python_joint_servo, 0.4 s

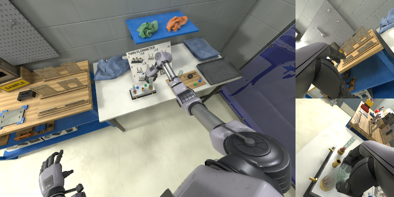R joints 42 24 62 55 -96 -71, 595 -386 953, 0 0 -100, 40 92 0, 29, tips 14 24 124, 22 69 125, 5 67 124, -11 40 62, -27 38 56. L joints -21 21 136 2 -49 14, 434 321 1016, 48 6 -88, -88 8 -47, 96, tips 15 12 123, 26 -105 124, 5 -106 125, -16 -106 122, -40 -102 103. Torso joints 520. Base. Head -39 62. Camera 210 -41 1614, 36 -29 -88, -63 -78 0
right.servo_j([0.726, 0.425, 1.085, 0.958, -1.670, -1.244])
right.gripper.move(0.029)
right.move_thumb(0.014, 0.024, 0.124)
right.move_index(0.022, 0.069, 0.125)
right.move_middle(0.005, 0.067, 0.124)
right.move_ring(-0.011, 0.040, 0.062)
right.move_little(-0.027, 0.038, 0.056)
left.servo_j([-0.370, 0.364, 2.370, 0.028, -0.856, 0.243])
left.gripper.move(0.096)
left.move_thumb(0.015, 0.012, 0.123)
left.move_index(0.026, -0.105, 0.124)
left.move_middle(0.005, -0.106, 0.125)
left.move_ring(-0.016, -0.106, 0.122)
left.move_little(-0.040, -0.102, 0.103)
torso.move(0.520)
base.move(0.000, 0.000, 0.000)
head.move(-0.679, 1.084)

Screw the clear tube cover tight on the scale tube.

right.servo_j([0.440, 0.394, 1.520, 0.611, -1.361, -0.346])
right.gripper.move(0.015)
right.move_thumb(0.016, 0.037, 0.121)
right.move_index(0.022, 0.062, 0.124)
right.move_middle(0.005, 0.064, 0.124)
right.move_ring(-0.011, 0.040, 0.057)
right.move_little(-0.027, 0.038, 0.053)
left.servo_j([-0.370, 0.369, 2.370, 0.027, -0.854, 0.248])
